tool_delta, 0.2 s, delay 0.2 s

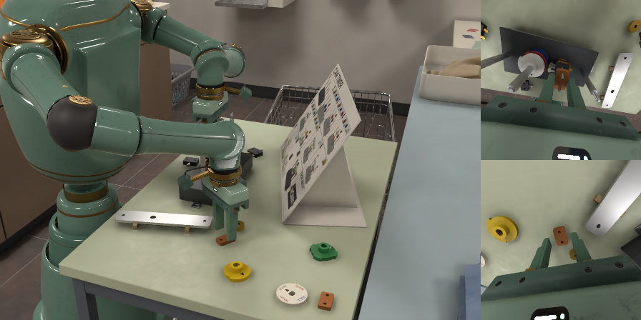R -30 630 942, 0 100 0, -55 0 83, 40. L -69 533 1181, 0 100 0, -35 0 -94, 24. Base. Camera 662, 0 44 90, 100 0 0

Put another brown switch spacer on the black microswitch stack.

R500500500 L500499510500500500487 B500500500
